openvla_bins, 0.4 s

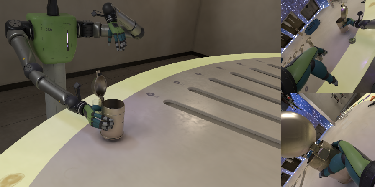R -122 92 1072, 100 8 3, 0 41 -91, 96, tips 14 -9 124, 20 104 125, 3 100 126, -13 101 122, -28 101 104. L -154 -271 1429, -8 91 41, -57 -38 73, 96, tips 15 12 123, 21 -106 124, 4 -106 125, -13 -107 122, -28 -104 102. Camera 643, 8 -91 -41

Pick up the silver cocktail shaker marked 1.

129 117 123 128 128 128 214 128 128 128 128 128 128 128 128 128 128 128 128 127 128 128 128 128 128 128 128 128 255 128 128 128 128 128 128 128 128 128 128 128 128 128 128 128
